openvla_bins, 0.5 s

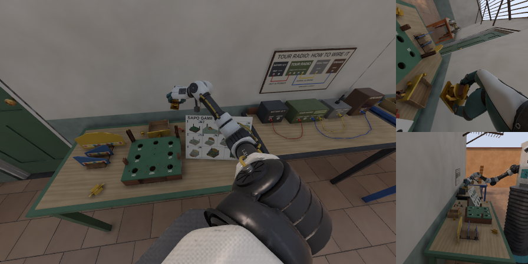R -136 -184 791, -35 14 93, -93 -14 -33, 39, tips 15 17 124, 24 72 125, 7 71 125, -10 43 56, -22 42 51. Base. Head -46 46. Camera 793, 0 -69 -72

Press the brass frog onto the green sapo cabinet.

72 196 109 128 135 108 65 128 128 128 128 128 128 128 128 128 128 128 128 128 128 128 128 128 128 128 128
